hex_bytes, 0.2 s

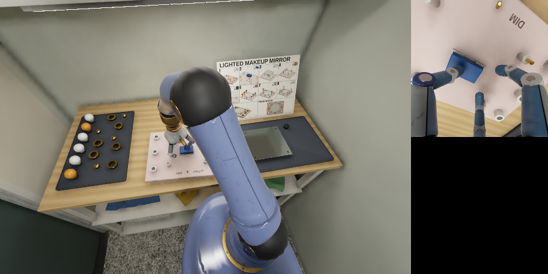R -119 654 427, 1 100 0, -100 1 -9, 61, tips 0 -38 145, 34 20 146, -34 20 146. Base. Camera 706, 0 80 60, 100 0 0

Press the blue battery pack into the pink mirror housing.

7FE8087BF8008008007D980079080983881C8017C7825801800800800
